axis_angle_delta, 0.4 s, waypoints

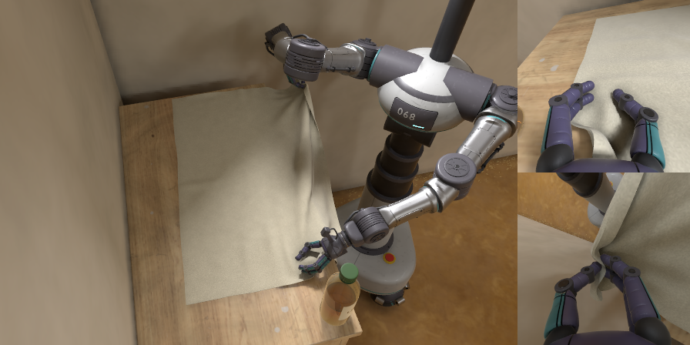R 46 -342 913, -18 38 -91, 87 -36 -32, 0, tips 0 -8 95, 8 1 98, -8 -1 96. L 559 -70 892, 70 -58 -42, -70 -68 -22, 20, tips 0 16 97, 8 -15 97, -8 -15 96. Camera 1003 78 1790, -54 -32 -78, -51 86 0

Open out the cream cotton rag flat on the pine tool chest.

right position: 0.1 0.0 0.0; rotation: 0.39 0.90 0.18 0.1; gripper: 8.2; thumb: 0.0 -4.3 0.1; index: 0.0 4.6 0.0; middle: 0.0 4.7 0.2
left position: 0.0 0.0 -0.2; rotation: 0.94 0.33 0.05 0.3; gripper: 2.2; thumb: 0.0 0.2 0.1; index: 0.0 0.0 0.0; middle: 0.0 0.0 0.0
